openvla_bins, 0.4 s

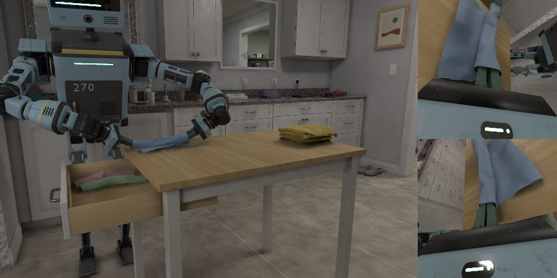R -326 20 1188, 65 35 67, 43 57 -71, 2. L -117 -4 1292, -86 51 -8, -41 -58 70, 6. Base. Camera 1017, -1 -98 -18

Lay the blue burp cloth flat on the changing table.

128 128 128 128 128 128 0 133 128 131 128 128 128 20 128 128 128
